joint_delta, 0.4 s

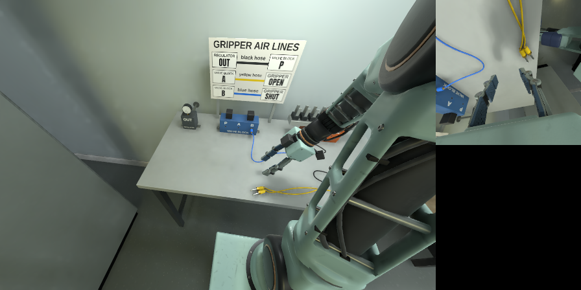R joints -4 11 -27 128 35 58 -137, 366 -5 111, 2 44 -90, -100 -2 -3, 60. Torso joints 322. Base. Camera -2 146 607, 67 10 -74, 14 -99 0

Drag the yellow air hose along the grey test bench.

R517519517524421507333500
